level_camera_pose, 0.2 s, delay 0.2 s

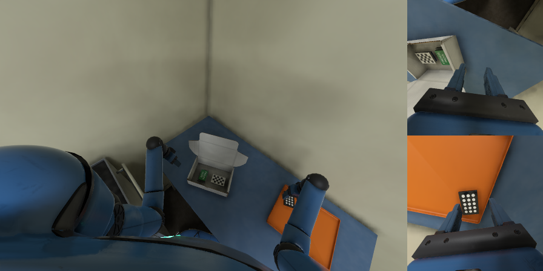R 477 810 232, -1 100 0, -96 -1 27, 63. L -169 762 425, 30 95 8, -76 19 62, 44. Base. Camera 893, 0 77 64, 100 0 0
R619702308499600500404499527063 L458691356530595508424519562044 B500500500

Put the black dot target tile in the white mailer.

R624707307500600500406500534063
